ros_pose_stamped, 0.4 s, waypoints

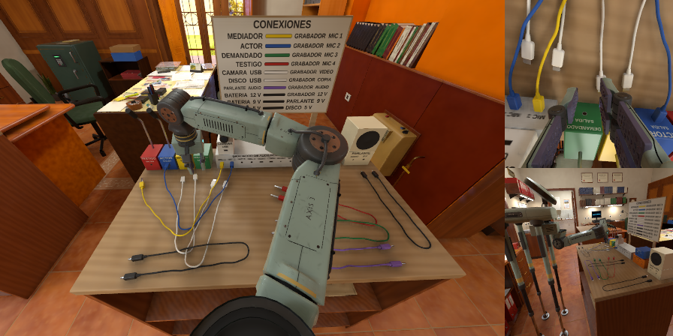R 737 201 76, 20 3 -98, -16 99 0, 28. Base. Head 0 41. Camera 240 0 503, 75 0 -66, 0 -100 0
pose: {position: {x: 0.7374, y: 0.2006, z: 0.0763}, orientation: {x: -0.080, y: 0.991, z: 0.007, w: 0.103}}
gripper: {position: 0.0282}
base: {forward: 0.0000, left: 0.0000, turn_left: 0.000}
head: {pan: 0.001, tilt: 0.719}

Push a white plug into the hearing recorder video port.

pose: {position: {x: 0.7335, y: 0.2196, z: 0.0715}, orientation: {x: -0.094, y: 0.992, z: 0.008, w: 0.086}}
